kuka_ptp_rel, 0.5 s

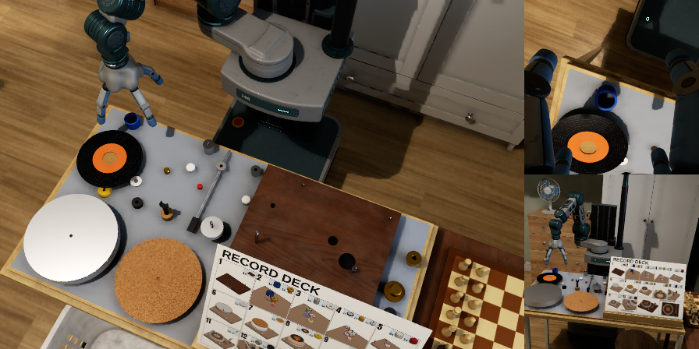R joints 102 -80 9 121 0 50 -87, 322 -283 875, 0 0 -100, 43 90 0, 160, tips 0 -93 158, 93 0 158, 0 93 158, -93 0 158. Torso joints 530. Base. Camera 950 334 2053, -42 -16 -89, -38 92 1

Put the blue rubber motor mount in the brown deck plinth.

PTP_REL {A1 -0.23, A2 0.06, A3 0.32, A4 -0.15, A5 0.06, A6 -0.09, A7 0.13}
SET_base({forward 29.4, left -0.6, turn_left -2.22})
